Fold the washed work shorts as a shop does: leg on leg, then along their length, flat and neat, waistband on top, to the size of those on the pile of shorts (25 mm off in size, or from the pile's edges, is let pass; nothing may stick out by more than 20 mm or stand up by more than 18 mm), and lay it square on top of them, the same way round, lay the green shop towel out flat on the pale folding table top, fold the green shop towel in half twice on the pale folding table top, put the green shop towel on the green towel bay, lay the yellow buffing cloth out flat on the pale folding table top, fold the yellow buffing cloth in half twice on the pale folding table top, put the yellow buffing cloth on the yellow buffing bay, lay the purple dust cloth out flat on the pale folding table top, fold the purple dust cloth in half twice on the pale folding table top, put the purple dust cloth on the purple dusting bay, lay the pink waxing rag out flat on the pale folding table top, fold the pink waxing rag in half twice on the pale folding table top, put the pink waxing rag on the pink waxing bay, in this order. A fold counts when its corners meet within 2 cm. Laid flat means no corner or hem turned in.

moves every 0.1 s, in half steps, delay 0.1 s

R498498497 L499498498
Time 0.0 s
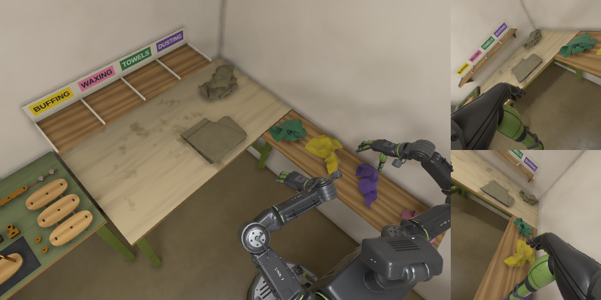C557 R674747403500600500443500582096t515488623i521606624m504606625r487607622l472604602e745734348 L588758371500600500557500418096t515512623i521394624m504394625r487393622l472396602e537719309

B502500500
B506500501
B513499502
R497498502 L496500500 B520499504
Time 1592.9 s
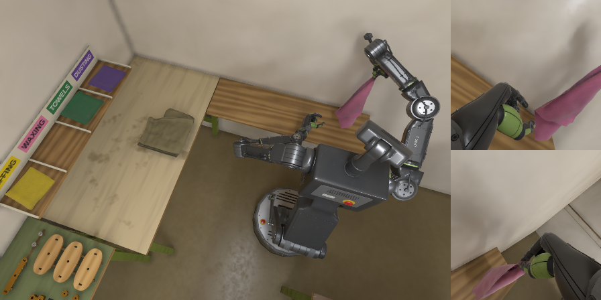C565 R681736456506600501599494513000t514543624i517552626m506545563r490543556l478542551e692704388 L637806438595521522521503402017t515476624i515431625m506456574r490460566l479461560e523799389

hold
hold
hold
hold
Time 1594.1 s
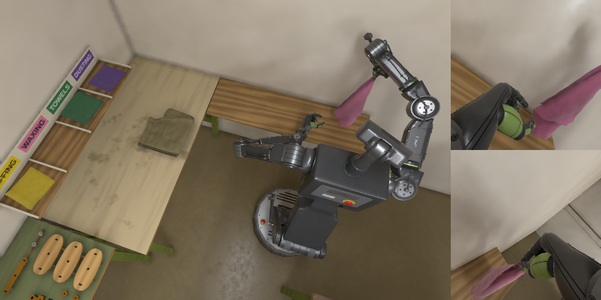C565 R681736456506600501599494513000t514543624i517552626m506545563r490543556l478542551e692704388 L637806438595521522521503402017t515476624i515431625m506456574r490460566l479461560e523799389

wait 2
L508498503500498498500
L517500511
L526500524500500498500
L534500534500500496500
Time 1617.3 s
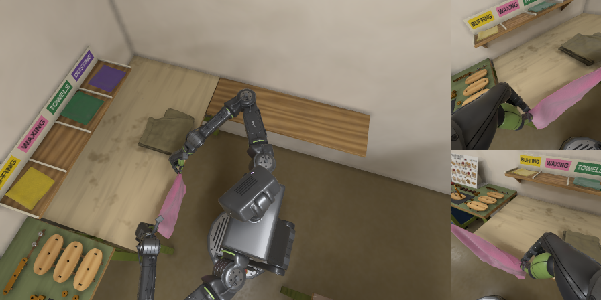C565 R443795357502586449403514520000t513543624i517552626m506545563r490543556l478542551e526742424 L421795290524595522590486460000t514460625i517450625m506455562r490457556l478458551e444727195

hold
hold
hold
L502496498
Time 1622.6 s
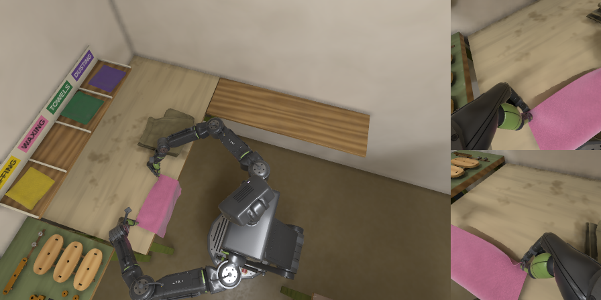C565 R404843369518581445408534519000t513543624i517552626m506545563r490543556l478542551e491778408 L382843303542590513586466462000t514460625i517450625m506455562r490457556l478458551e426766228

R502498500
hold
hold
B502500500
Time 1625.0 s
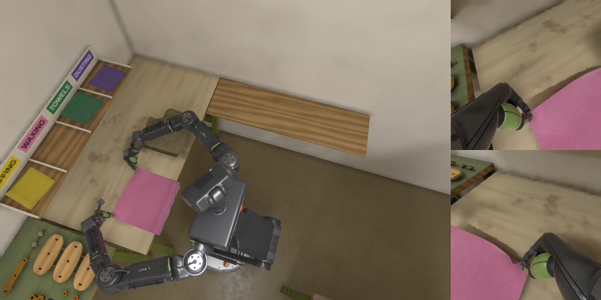C565 R370843379519581445408534518000t513543624i517552626m506545563r490543556l478542551e457778419 L349843312542590513586465463000t514460625i517450625m506455562r490457556l478458551e394766239

hold
hold
hold
R500498502 L500500502
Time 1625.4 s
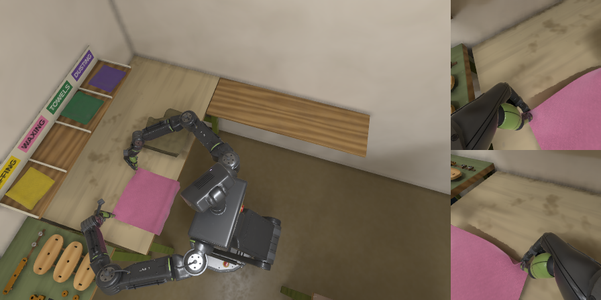C565 R370843379519581445408534518000t513543624i517552626m506545563r490543556l478542551e456778419 L349843312542590513586465463000t514460625i517450625m506455562r490457556l478458551e394766239

R494500504 L494502504
R486502507500500498500 L486504507500500498500
R481504511500502496500 L480506507
R479506511 L479506509498502496500
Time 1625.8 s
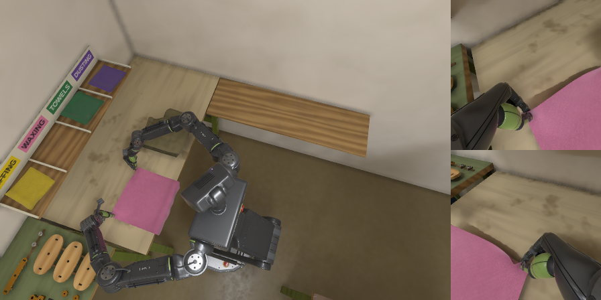C565 R369844380520581445408535518000t513543624i517552626m506545563r490543556l478542551e455779418 L347844313542590513586465463000t514460625i517450625m506455562r490457556l478458551e394767241

R481508509500500498500 L479508509
R480510507500500498500 L479508509500500498500
R480512507500502496500 L478510505500500498500
R480512505500502496500 L480510505498500496500
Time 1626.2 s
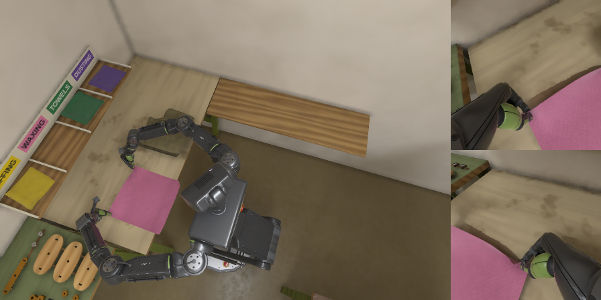C565 R364846383521580445409537519000t513543624i517552626m506545563r490543556l478542551e450781413 L342846315545589512585462463000t514460625i517450625m506455562r490457556l478458551e393772247

R482512505500500496500 L484512505498500496500
R486510503 L488510505
R494506500500500498500 L492506501
R500500500 L498502500500500500500
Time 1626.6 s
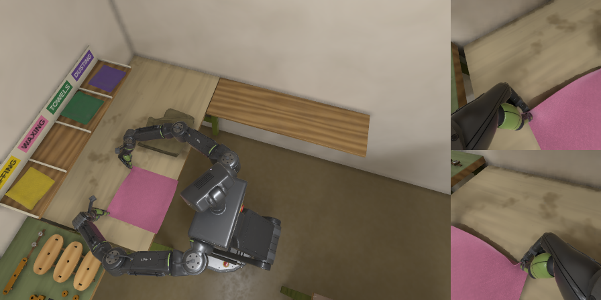C565 R359849384524579444410540519000t513543624i517552626m506545563r490543556l478542551e445785406 L338849317547588511584460463000t514460625i517450625m506455562r490457556l478458551e393777255

R502498500
hold
hold
hold
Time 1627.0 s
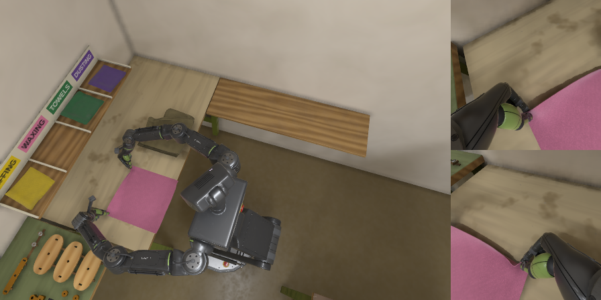C565 R359850384524579444410540519000t513543624i517552626m506545563r490543556l478542551e444785405 L337850317547587511584460463000t514460625i517450625m506455562r490457556l478458551e393777256

hold
hold
R504496498
hold
R504496500
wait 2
B503500500
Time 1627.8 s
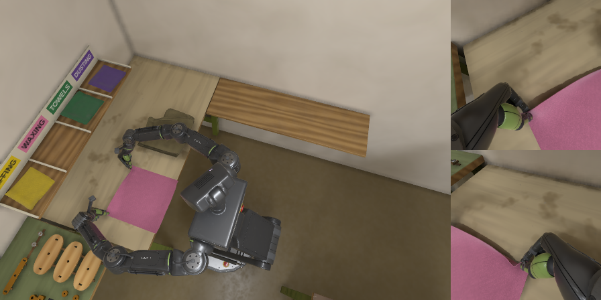C565 R359849384524579444410540519000t513543624i517552626m506545563r490543556l478542551e445785405 L337850317547587511584460463000t514460625i517450625m506455562r490457556l478458551e393777256

B510500500
B515500500
B513500500
hold
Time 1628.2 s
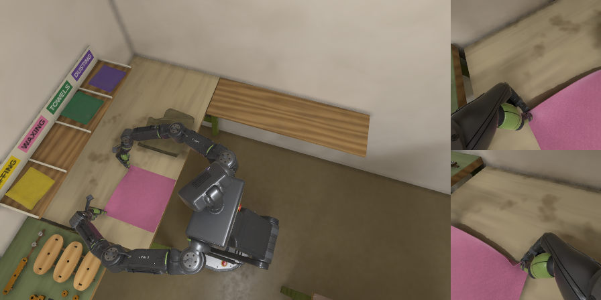C565 R355849385524579444410540519000t513543624i517552626m506545563r490543556l478542551e441785406 L333850318547587511584460463000t514460625i517450625m506455562r490457556l478458551e389777257

L508492497500500500500
hold
hold
hold
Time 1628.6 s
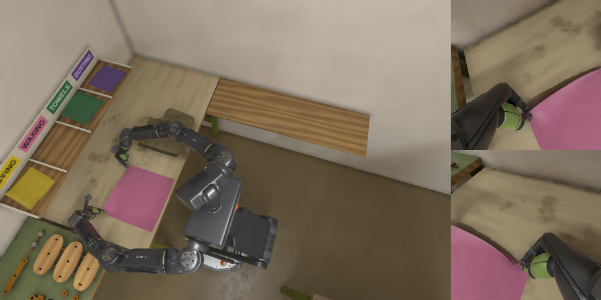C565 R355849385524579444410540519000t513543624i517552626m506545563r490543556l478542551e440784408 L333849318547587511584460463000t514460625i517450625m506455562r490457556l478458551e388777257

hold
hold
hold
hold
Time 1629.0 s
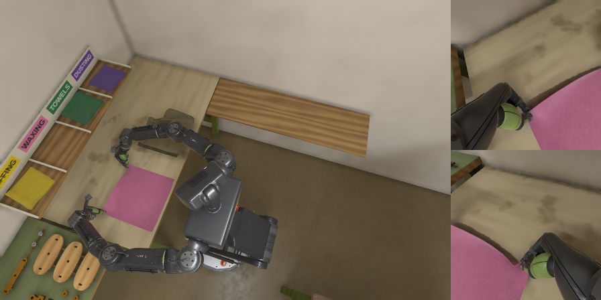C565 R354850385524579444411541519000t513543624i517552626m506545563r490543556l478542551e440785407 L333850319548587511583459463000t514460625i517450625m506455562r490457556l478458551e388777258

hold
hold
hold
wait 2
Rt503507497i502493497m500500501r500500501l500500501 Lt502491497i502509497m500500501r500500501l500500501
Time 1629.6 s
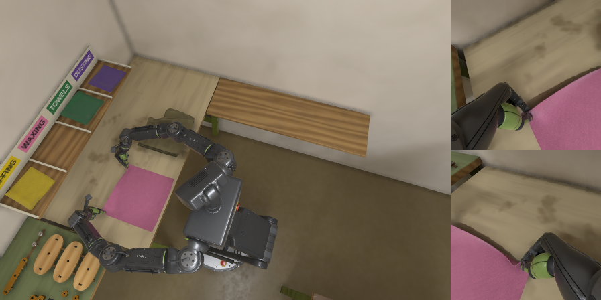C565 R354849386524579444410540519000t513543624i517552626m506545563r490543556l478542551e440785407 L333850318547587511584459463000t514460625i517450625m506455562r490457556l478458551e388777257

Rt502497499i500502499m500499505r500498503 Lt501500499i500498500m500501505r500502504l501501504
R502496498502498502500t502487500i498513500m500499509r500498505l501498504 L502498498500500502500t501510500i498484502m500501509r500503508l501502506
R502496498504498502500t502485501i498514500m500501507r500498508l501498507 L500496498t500512500i497483501m500499508r500502505l501502506
Rt501486501i498513500m500500502 Lt501511500i497480500m500500506l500501504
R502496500504500502500t500494500i499505500m500500502r500500504l500499504 L502496500502500502500t500506500i499491499m500501504r500500502l500501503
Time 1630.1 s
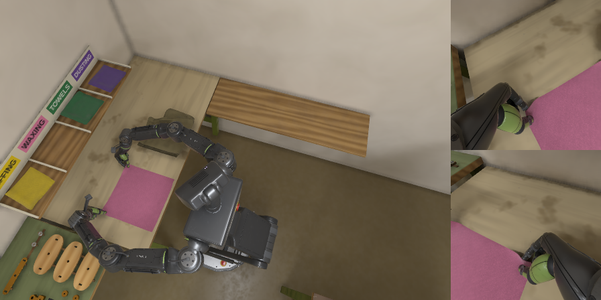C565 R354849385524580445410540519008t515531624i516564625m506545571r490540563l479540556e440784407 L332849318547588511584460463009t515470625i515438627m506455571r490460563l479460557e388777257

R498494502504498504500r500500502l500500502 L498496502502500506500t500502500i500498499m500501501
R492494503503498508500l500500501 L492494501503500510500m500500501r500500502
R486494505503500512500m500500502r500500501 L488494501505500512500i500502499r500500502
R485496509503500516500 L486496501507500514500
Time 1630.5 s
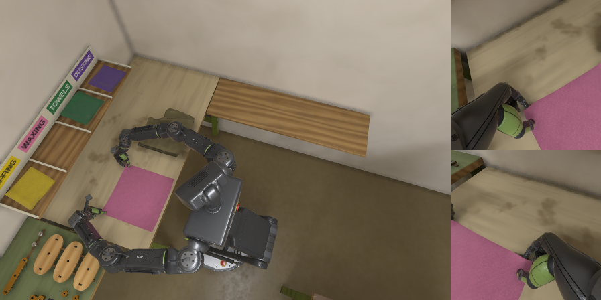C565 R353849386521582447408535519013t515527624i515567625m507544573r490540566l479539559e440784407 L331849319542590513586465462014t515474625i515433626m506456574r490460565l479461560e388776255

R485496509503500516500 L484494503507500514500
R487494509503500516500 L482492503507500514500
R485492509503500516500 L480490503507500516500
R483488509505500514500 L480488501505500516500
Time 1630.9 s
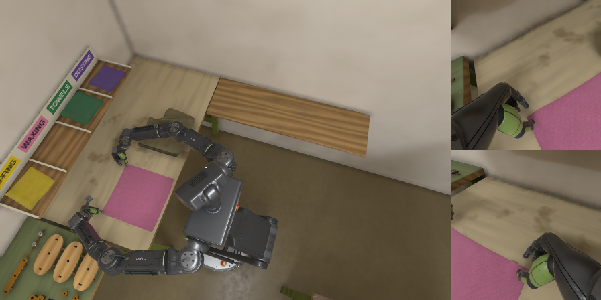C565 R349848388513585449405526519013t515527624i515567625m507544574r490540566l479539559e441785408 L327848320535592517588474461014t515474625i515433625m506456574r490460566l479461560e388777254

R486478503509500511500 L484476499501500512500
R490466501512498507500 L490466499497502510500
R496460500514498503500 L496462500495502510500
R498460500516498503500 L500462502495502508500
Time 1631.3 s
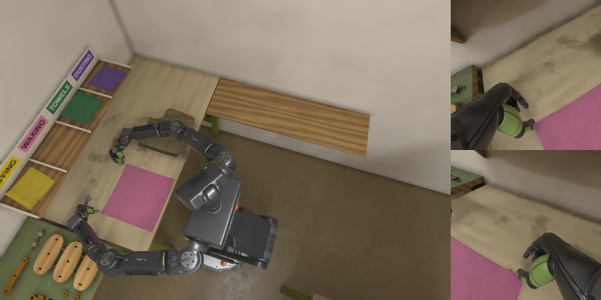C565 R345844390506590456403516520013t515527624i515567625m507544574r490540566l479539559e441781409 L322843320525595517590484460014t515474625i515433625m506456574r490460566l479461560e388773252

R502468502514498501500 L502470502494500506500
R502474500510498499500 L502476502494500504500
R502484500506500500500 Le501488508
L502494500
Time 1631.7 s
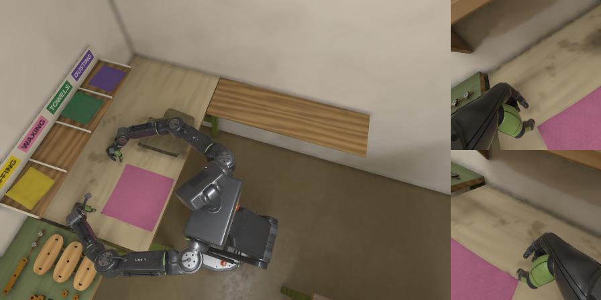C565 R344838391506593464403514520013t515527624i515567625m507544574r490540566l479539559e441778410 L322838320521597513591486460014t515474625i515433625m506456574r490460566l479461560e388770252

hold
hold
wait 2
L506496500
hold
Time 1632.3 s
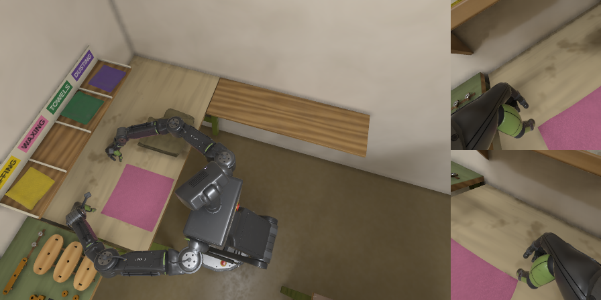C565 R344838391506593465403514520013t515527624i515567625m507544574r490540566l479539559e441777410 L322838320521597513590486460014t515474625i515433625m506456574r490460566l479461560e388769253

hold
hold
B496500500
B483501501
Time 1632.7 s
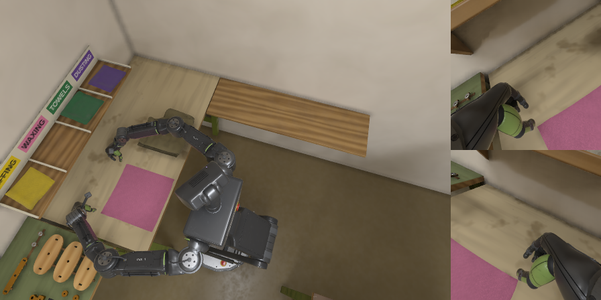C565 R344838391506593464403514520013t515527624i515567625m507544574r490540566l479539559e441777410 L322838320521597513590485460014t515474625i515433625m506456574r490460566l479461560e388769252

B468503502
B457503503
B457503503
L504496498500500502500 B465503503
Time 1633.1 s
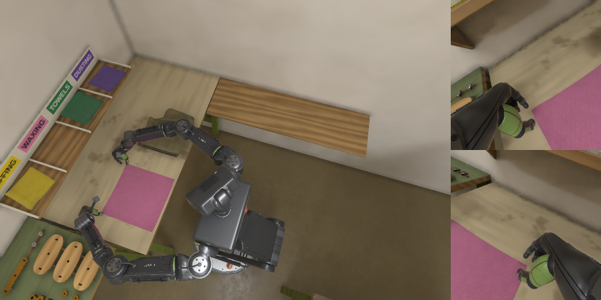C565 R357837384506593465403514520013t515527624i515567625m507544574r490540566l479539559e452776406 L335837314521597513591486460014t515474625i515433625m506456574r490460566l479461560e399768246

L494506504 B481502501
hold
hold
hold
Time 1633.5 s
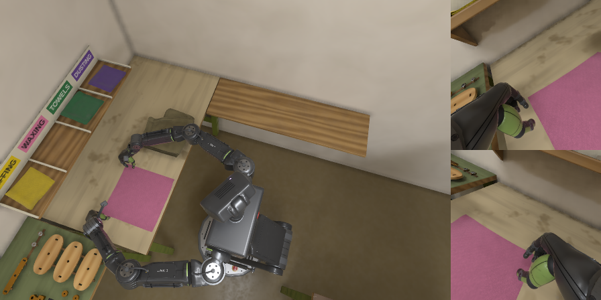C565 R364837381506593465403514520013t515527624i515567625m507544574r490540566l479539559e459777400 L342837310520597513591486461014t515474625i515433625m506456574r490460566l479461560e408769244

hold
hold
hold
hold
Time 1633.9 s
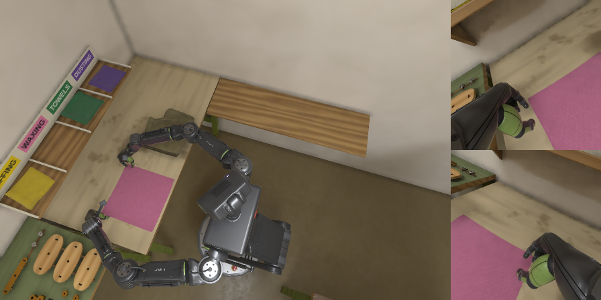C565 R363837381506593465403514520013t515527624i515567625m507544574r490540566l479539559e459777401 L342837311520597513591486461014t515474625i515433625m506456574r490460566l479461560e408769243

hold
hold
R518498493502500500500 L518500497
R535496488 L538500494
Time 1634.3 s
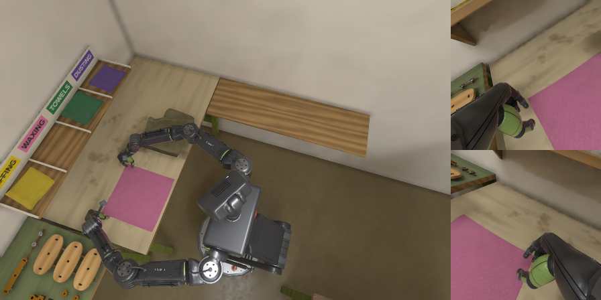C565 R363838381506593465403514520013t515527624i515567625m507544574r490540566l479539559e459777401 L341838311521597513591486461014t515474625i515433625m506456574r490460566l479461560e408769243

R551496483504500500500 L553500487
R561500478504500500500 L563502484
R570502473506502498500 L573502483498498500500e509468459
R578504471506502498500 L581502485
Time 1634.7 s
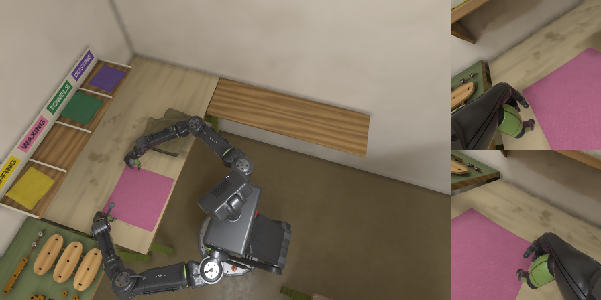C565 R374838377506594468403513520013t515527624i515567625m507544574r490540566l479539559e466774409 L353839308520597513591486461014t515474625i515433625m506456574r490460566l479461560e409764235

R580504471506500498500e536476530 L583500485
R580504471506500498500 L583502483
R578500467506500498500 L585504484498500500500e511500461
R578504467506500498500 L587508486
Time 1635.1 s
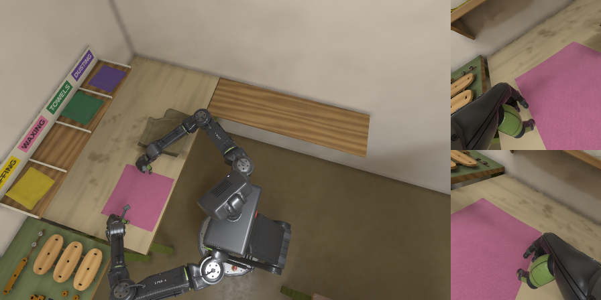C565 R391839371507596472403513522013t515527624i515567625m507544574r490540566l479539559e475768416 L371839305519597512591487462014t515474625i515433625m506456574r490460566l479461560e412758226

R576502467506500498500e523488515 L583504487
R574502469506500498500 L577500487498498500500
R568502471506500498500 L571502489
R562504474506500498500 L568504492
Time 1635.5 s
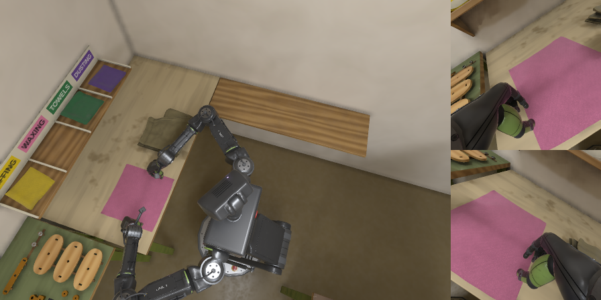C565 R407840364508597477404513523013t515527624i515567625m507544574r490540566l479539559e481767420 L388840302519598511592487463014t515474625i515433625m506456574r490460566l479461560e414758218

R551502479506500498500 L556502494
R537502484 L540500497
R521500491 L522498499
hold
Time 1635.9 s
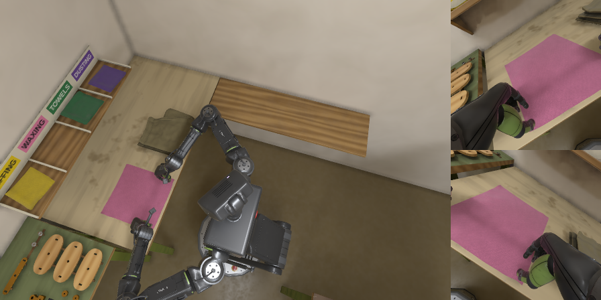C565 R417841360509598480404513523013t515527624i515567625m507544574r490540566l479539559e483768421 L398841301519598511592487463014t515474625i515433625m506456574r490460566l479461560e415760216

L502498498
hold
hold
R502502498 L502502500
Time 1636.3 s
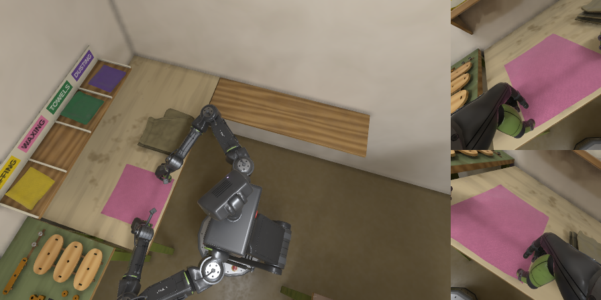C565 R417841360509598480404514523013t515527624i515567625m507544574r490540566l479539559e484768421 L398841301519598511592486463014t515474625i515433625m506456574r490460566l479461560e415760215

R502508498 L500506500
R502516500 L500514502
R502520500 L502520502
R502522500500502500500 L502524500
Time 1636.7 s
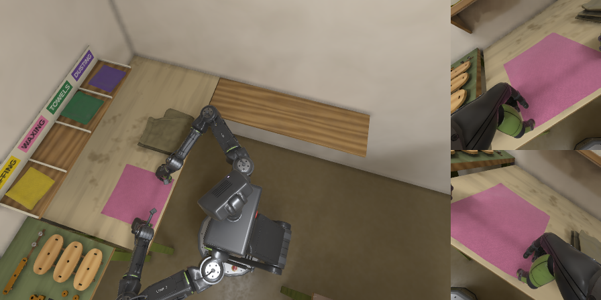C565 R417844360509598480404514523013t515527624i515567625m507544574r490540566l479539559e483769421 L398843301519598511592486463014t515474625i515433625m506456574r490460566l479461560e415761216

R502524500e492506495 L500522500
R502524500 L500524500
R500520500 L502522502
R502518500 L502518500
